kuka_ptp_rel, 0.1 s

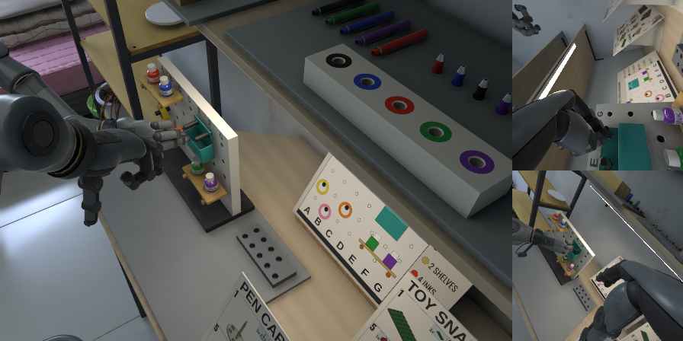R joints 47 78 1 119 97 -96 21, 492 -261 434, 0 0 -100, 87 50 0, 96, tips 17 -13 122, 29 105 124, 6 107 125, -13 40 67. L joints 62 54 -79 107 -37 -45 60, 657 6 251, 95 10 -31, -25 84 -48, 0, tips 15 -41 123, 24 -48 124, 6 -45 63, -14 -43 57. Torso joints 730. Camera 476 -727 921, 30 62 -73, 90 -44 0

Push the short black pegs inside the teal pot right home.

R: PTP_REL {A1 -0.01, A2 -0.01, A3 -0.02, A4 -0.05, A5 -0.02, A6 0.01, A7 -0.05}
L: PTP_REL {A1 -0.90, A2 1.68, A3 0.59, A4 0.79, A5 -0.84, A6 0.87, A7 0.73}
